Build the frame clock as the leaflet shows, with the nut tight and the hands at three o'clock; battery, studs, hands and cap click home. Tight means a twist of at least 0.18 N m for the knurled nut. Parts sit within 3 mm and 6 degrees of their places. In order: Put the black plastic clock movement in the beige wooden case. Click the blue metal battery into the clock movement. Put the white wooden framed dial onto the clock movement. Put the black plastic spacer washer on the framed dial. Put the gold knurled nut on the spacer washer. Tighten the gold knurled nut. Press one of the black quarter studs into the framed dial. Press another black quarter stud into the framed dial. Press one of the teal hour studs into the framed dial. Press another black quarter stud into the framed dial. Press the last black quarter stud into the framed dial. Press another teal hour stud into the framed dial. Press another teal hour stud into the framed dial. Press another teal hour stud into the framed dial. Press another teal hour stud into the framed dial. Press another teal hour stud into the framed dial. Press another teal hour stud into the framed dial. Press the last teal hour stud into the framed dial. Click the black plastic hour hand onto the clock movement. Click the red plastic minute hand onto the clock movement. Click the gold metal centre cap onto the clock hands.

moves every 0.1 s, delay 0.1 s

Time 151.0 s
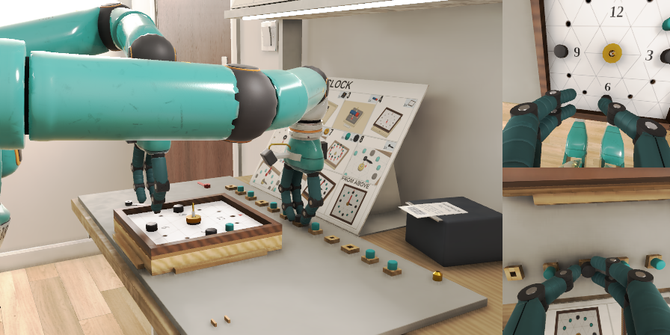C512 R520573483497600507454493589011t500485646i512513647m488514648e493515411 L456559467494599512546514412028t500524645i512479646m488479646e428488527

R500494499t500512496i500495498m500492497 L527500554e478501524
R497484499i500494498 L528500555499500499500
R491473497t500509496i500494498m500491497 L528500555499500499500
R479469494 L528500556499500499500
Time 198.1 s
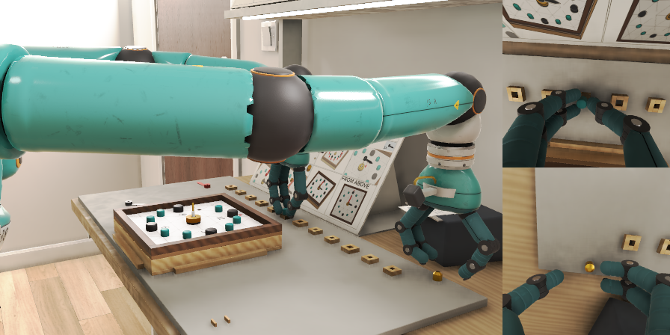C512 R563574423500600500439500580039t500466633i512523630m488523631e501515382 L514573495497600506547507412007t500509646i512485647m488485648e443509504

Rt500506499 L492472498500503500500t500494497m500506498
Rt500506500 L483468496500507500500t500495498i500504499m500503499
Rt500507500 L472471493500512500500t500495498i500504499m500501500
L463476491500516500500t500494498i500505498m500502500
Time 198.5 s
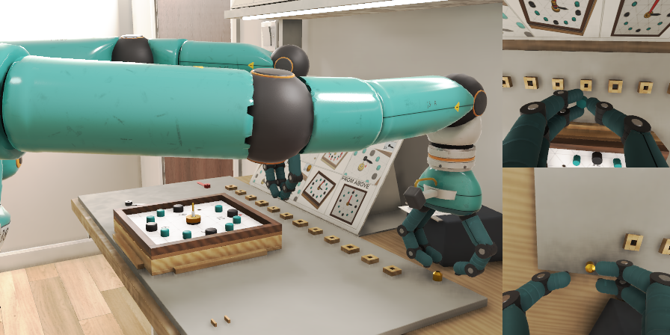C512 R564574423500600500439500580028t500473629i512518630m488518631e501515382 L512564494497600506544507411002t500508645i512488646m488490646e440503510

Rt500505500 L454484489500519500500t500494497i500506497m500502499
Rt500500499i500499500m500499500 L448493487499521501500t500493497i500507497m500504499
Rt500502500i500500501m500499500 L445507486499523501500t500494497m500505498
Rt500501499i500498499m500498499 L446518486500523501500
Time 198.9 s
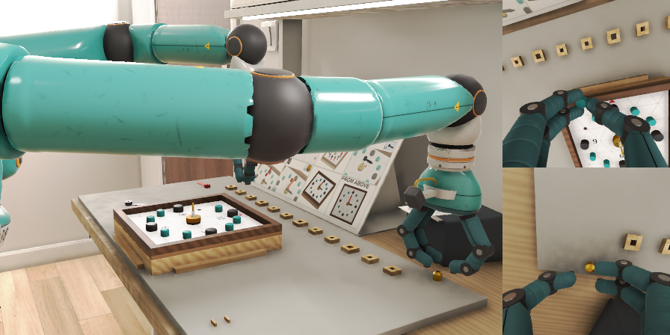C512 R564574423500600500439500580020t500480629i512518630m488518630e501515382 L492556489500600507517507402001t500507644i512488646m488490646e430497527

Rt500501500i500501500m500501500 L457522489500518501500m500505498
Rt500501500i500501500m500501500 L473518493499511501500
Ri500501501 L487511496499506501500i500506498
Lt500496499i500505499m500503499
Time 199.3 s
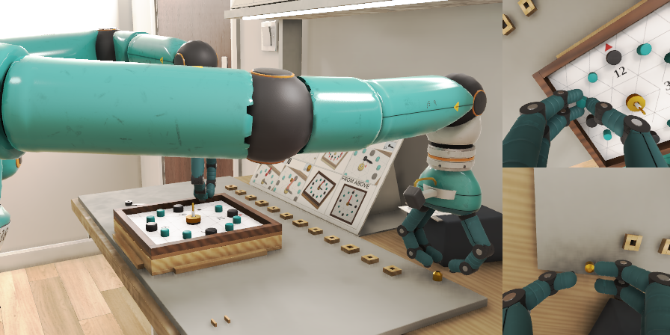C512 R564574423500600500439500580019t500481629i512517630m488517630e501515382 L474563485502600507491507401001t500507644i512488646m488491646e423500536

hold
Lt500496498
L500500500500500501500
L500502500
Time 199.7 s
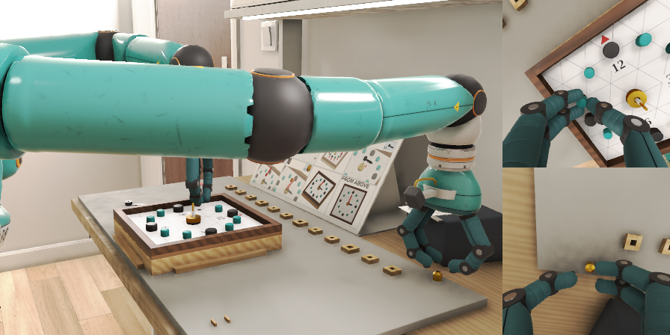C512 R564574423500600500439500580019t500481629i512518631m488518630e501515382 L473564484501600507488507401002t500508645i512488647m488490646e423500536

L499504500
L499505500
L500505501
L500506500
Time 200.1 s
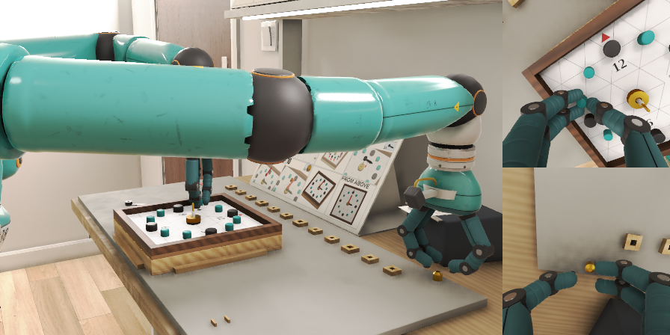C512 R564574423500600500439500580019t500481629i512518631m488518630e501515382 L473565484500600507488507401002t500508645i512488647m488491646e423501536

L500506500
L500504500
L500500500
Lt500495498i500506498
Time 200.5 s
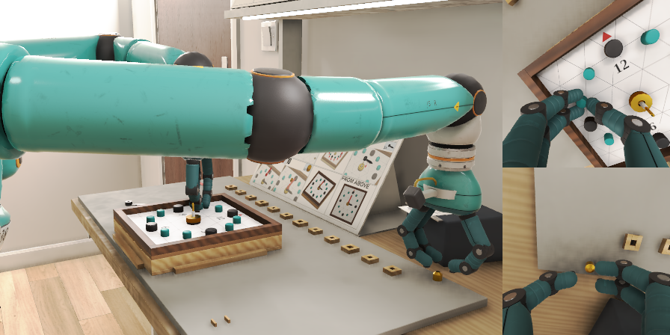C512 R564574423500600500439500580019t500481629i512518631m488518630e501515382 L473567484501600507488507401001t500508644i512488647m488490646e423502536

hold
hold
hold
hold
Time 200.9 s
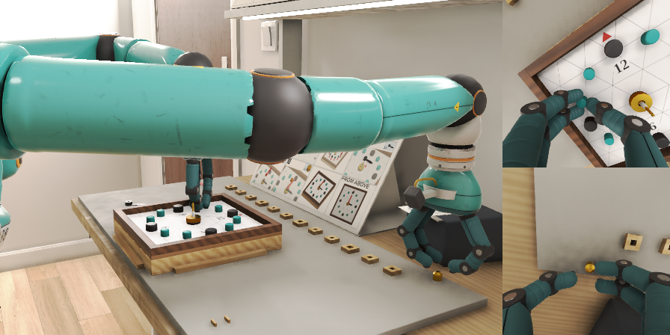C512 R564574423500600500439500580019t500481629i512518631m488518630e501515382 L473567484501600507488507401001t500508644i512488647m488491646e423502536

Lt500496498i500504498m500502499
Lt500498499i500502499m500501499
Lt500501500i500499500m500499500
Lt500502500i500498500m500498500
Lt500504500i500497500m500497500
L500500500t500505500i500496500m500495500
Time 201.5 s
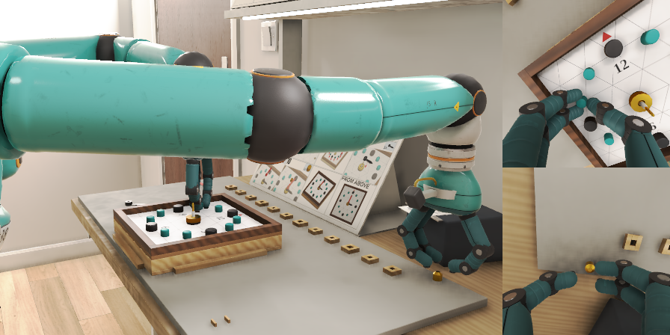C512 R564574423500600500439500580019t500481629i512518631m488518630e501515382 L473567484501600507488507401004t500509644i512486647m488489646e423502536

Lt500508501i500495500m500493501
Lt500509501
Lt500509501i500499500m500497500
Lt500507501i500501500
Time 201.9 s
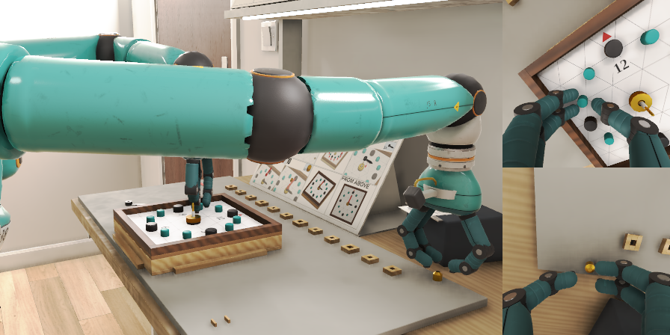C512 R564574423500600500439500580019t500481629i512518631m488518630e501515382 L473567484501600507488507401015t500515645i512482647m488484647e423502536

Lt500506501
L500500500t500504501
hold
Lt500502501
L500500500t500501501
Lt500500501
L500499500
L500494500502500499500t500499501
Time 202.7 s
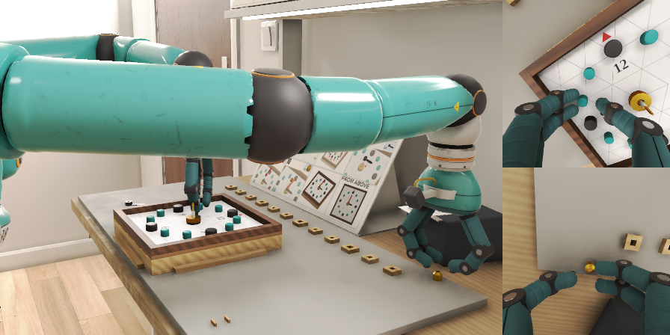C512 R564574423500600500439500580019t500481629i512518631m488518630e501515382 L473566484501600507488507401021t500521646i512483647m488483646e423502536

L500489500504500499500
L500489501t500498500
L501493503502500500500t500498499
L502497510502500500500
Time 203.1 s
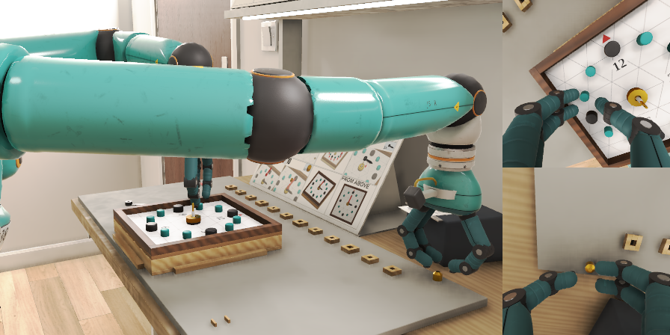C512 R564574423500600500439500580019t500481629i512518631m488518630e501515382 L473563485501599510488511401020t500520646i512483647m488483646e423500535

L502499516503500499500
L501501514
L501503507501500500500
L500505501
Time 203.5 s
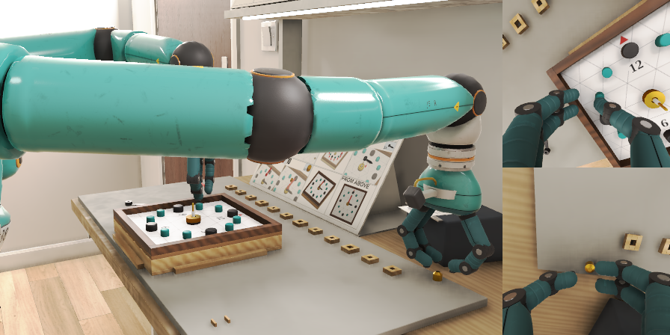C512 R564574423500600500439500580019t500481629i512518631m488518630e501515382 L473562490502599514489514402018t500518646i512483647m488483646e422499537

L500506500
L500506500
L500506500
hold
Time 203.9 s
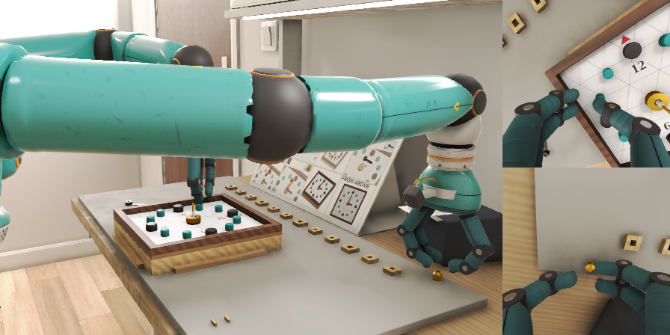C512 R563574423500600500439500580019t500481629i512518631m488518630e501515382 L473564490502599514488514402017t500517645i512483647m488483646e422500537

hold
L500499502t500503502
L500494502
L500493500t500503502
L500496499t500501500
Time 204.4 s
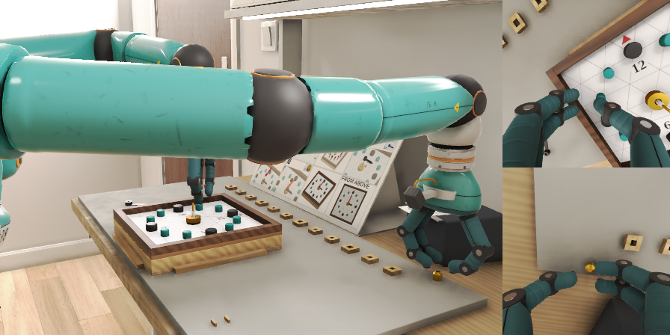C512 R564574423500600500439500580019t500481629i512518631m488518630e501515382 L473563490502599514489514402018t500518645i512483647m488483646e422499537

Lt500499499
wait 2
Lt500506502i500493502m500493502
Lt500524506i500476505m500476505
Lt500543504i500461503m500459504
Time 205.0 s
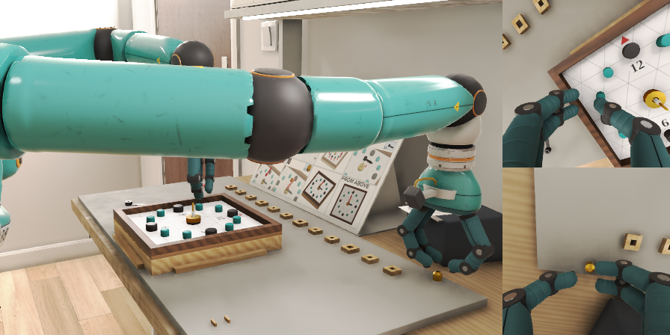C512 R564574423500600500439500580019t500481629i512518631m488518630e501515382 L473562490502599514489514402020t500519646i512482647m488482647e422499537

Lt500548498i500451498m500455499
Lt500535495i500462495m500465496
Lt500520495m500478495
hold
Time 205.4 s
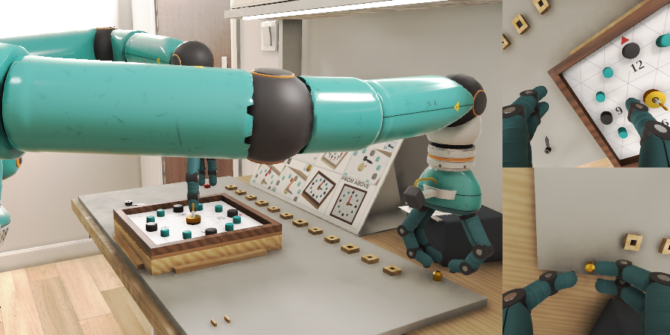C512 R564574423500600500439500580019t500481629i512518631m488518630e501515382 L473562490502599514489514402114t500567648i512435649m488437649e422499537

hold
L498494502500499500500t500497500i500503500m500502500
L494489505499498500500t500488500i500512500m500512500
L486491510499497500500
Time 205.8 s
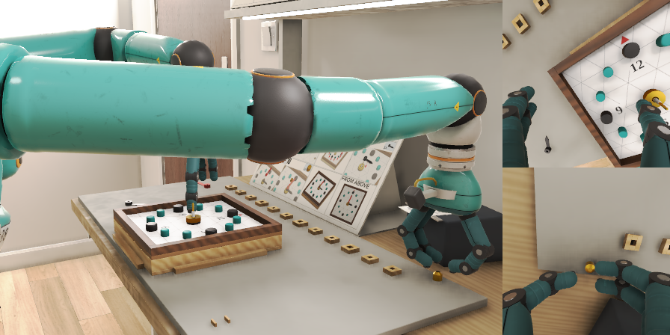C512 R564574423500600500439500580019t500481629i512518631m488518630e501515382 L473561490502599514489514402126t500574646i512427647m488427647e421498537

L478496516498495500500t500490499i500511499m500510499
L472499521497493501500t500493499i500510499m500510499
L470500523497492501500t500494500i500511500m500511500
L469500523497491500500t500494500i500512500m500512500
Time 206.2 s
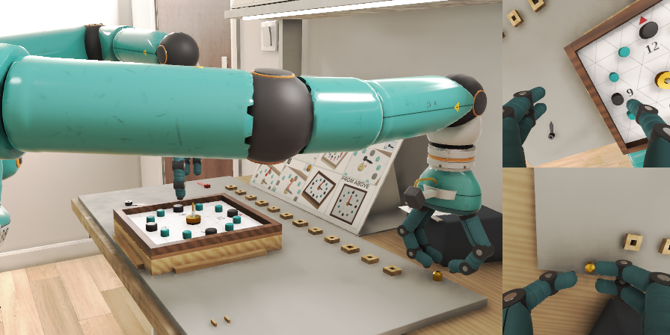C512 R564574423500600500439500580019t500481629i512518631m488518630e501515382 L465558497501599511496511401102t500561646i512441647m488441647e412497544

L468500522497491500500t500494500i500513498m500512499e461493520
L468500523497492501500t500493500i500512495m500512495e460495518
L469502523497492500500t500492500i500513489m500512490e459497516
L468511523497492500500t500492500i500513486m500513485e458500514
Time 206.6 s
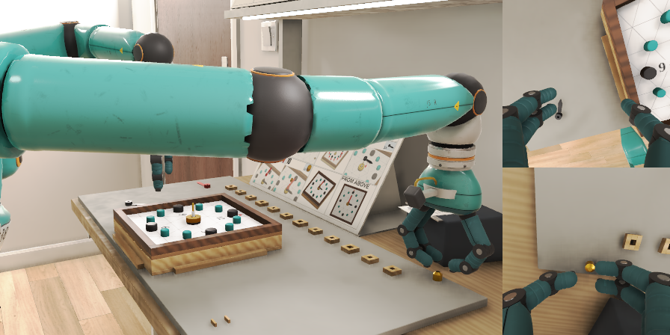C512 R564574423500600500439500580019t500481629i512518631m488518630e501515382 L451558506500600506509506401080t500553646i512457645m488456645e396495553

L469520522497492500500t500491496i500511489m500511488
L471530521497492500500t500491492i500510494m500510493
L475536518497493500500t500491489i500509498m500510498
L483527512498495500500t500488487i500511500m500511500
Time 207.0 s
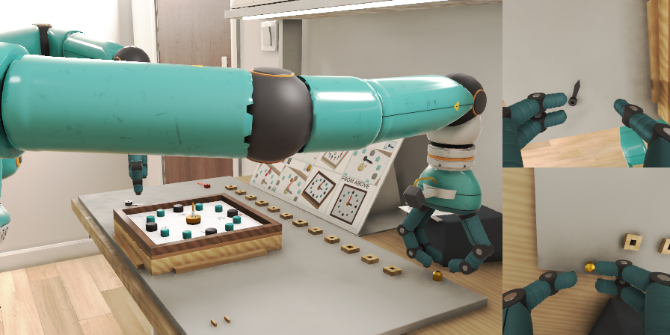C512 R564574423500600500439500580019t500481629i512518631m488518630e501515382 L438567516500600502521502402055t500543643i512471631m488471631e378497558

L490513507t500489491i500505500m500505500
L496504503t500491495i500505500m500505500
Lt500493498m500503500
Lt500495500
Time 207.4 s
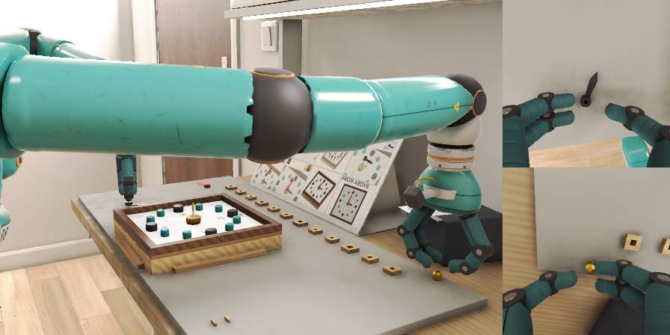C512 R564574423500600500439500580019t500481629i512518631m488518630e501515382 L432574520500600500525500403034t500531630i512479631m488479631e371498559

Lt500492500
Lt500495499i500503499m500502499
L500500500500499500500t500496500i500501500m500501500
L500502500500498500500t500498499i500503499m500503499
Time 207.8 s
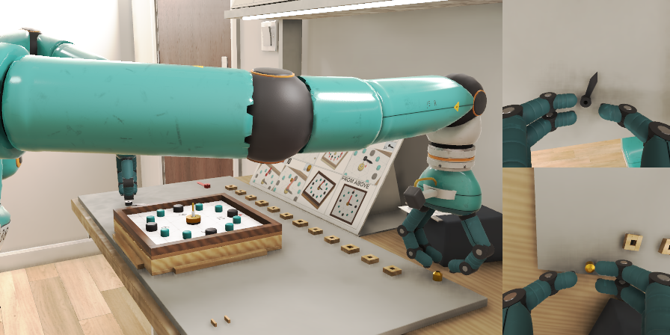C512 R564574423500600500439500580019t500481629i512518631m488518630e501515382 L432574520500600500525500403023t500522630i512482631m488482631e372498559

L500504500500497500500t500494497i500505498m500505498
L500506499500497500500t500498500i500499500m500499500
L500506499500498500500
L500506500t500502502
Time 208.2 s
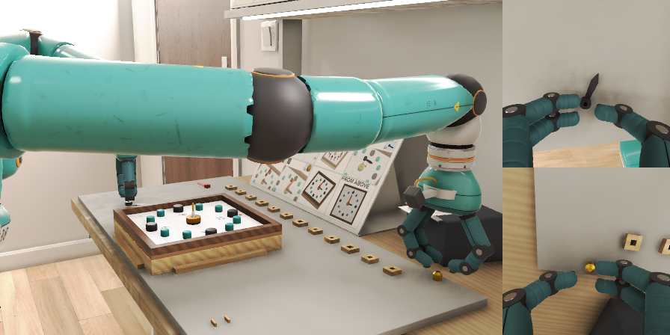C512 R564574423500600500439500580019t500481629i512518631m488518630e501515382 L433576520500600500529500404015t500517628i512486629m488485629e372499559

L500506500
L500506500
L500506500
L500506500
